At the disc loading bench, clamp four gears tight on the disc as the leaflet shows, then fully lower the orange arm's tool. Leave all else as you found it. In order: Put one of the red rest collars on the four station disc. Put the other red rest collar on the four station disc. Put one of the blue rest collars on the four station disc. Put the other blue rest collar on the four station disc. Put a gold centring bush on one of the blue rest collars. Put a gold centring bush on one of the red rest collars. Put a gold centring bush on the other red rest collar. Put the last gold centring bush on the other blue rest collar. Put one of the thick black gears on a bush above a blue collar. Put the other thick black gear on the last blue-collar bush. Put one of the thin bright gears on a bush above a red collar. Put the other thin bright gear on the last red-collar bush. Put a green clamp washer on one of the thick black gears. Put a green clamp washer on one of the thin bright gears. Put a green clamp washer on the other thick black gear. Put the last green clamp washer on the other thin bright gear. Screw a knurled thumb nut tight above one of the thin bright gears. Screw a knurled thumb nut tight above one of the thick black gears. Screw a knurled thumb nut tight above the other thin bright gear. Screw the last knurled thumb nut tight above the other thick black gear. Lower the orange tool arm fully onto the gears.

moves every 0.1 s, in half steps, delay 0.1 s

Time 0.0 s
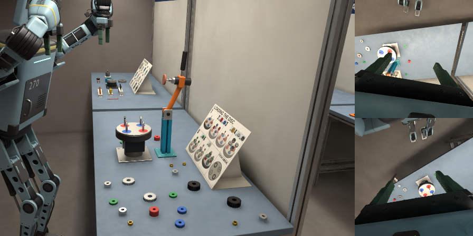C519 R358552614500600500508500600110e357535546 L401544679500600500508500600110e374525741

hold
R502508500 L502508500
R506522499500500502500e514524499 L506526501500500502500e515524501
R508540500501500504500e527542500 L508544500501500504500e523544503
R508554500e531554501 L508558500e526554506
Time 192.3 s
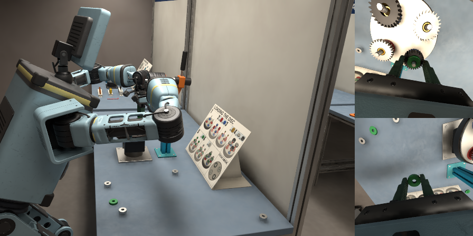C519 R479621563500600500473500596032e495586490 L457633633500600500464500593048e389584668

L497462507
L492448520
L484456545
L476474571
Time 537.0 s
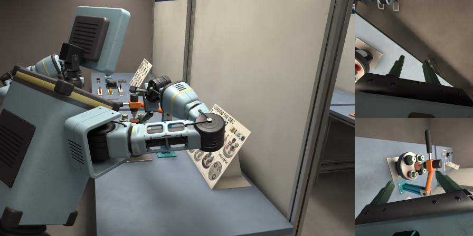C519 R464600578462562569480422559108e527587479 L370618649501600500434501575048e301592628

done
